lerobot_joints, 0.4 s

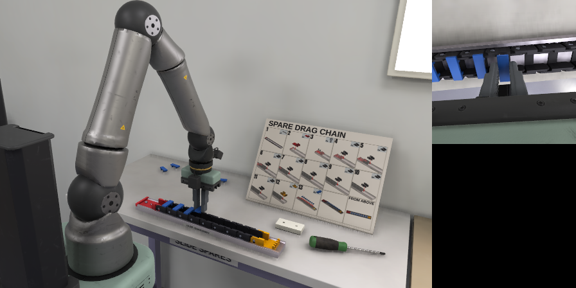R joints 10 16 -1 136 1 28 -11, 378 -66 64, 0 0 -100, -3 -100 0, 15. Torso joints 531. Base. Camera -469 -567 603, 83 45 -32, 48 -88 2
{"j1.pos": 10.0, "j2.pos": 15.8, "j3.pos": -1.3, "j4.pos": 136.0, "j5.pos": 1.0, "j6.pos": 28.1, "j7.pos": -10.6, "grip.pos": 13, "t1.pos": 530.8, "forward.pos": 0.0, "left.pos": 0.0, "turn_left.pos": 0.0}

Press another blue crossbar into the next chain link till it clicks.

{"j1.pos": 10.4, "j2.pos": 16.5, "j3.pos": -1.5, "j4.pos": 136.3, "j5.pos": 1.1, "j6.pos": 27.1, "j7.pos": -10.9, "grip.pos": 0, "t1.pos": 530.8, "forward.pos": 0.0, "left.pos": 0.2, "turn_left.pos": 0.0}
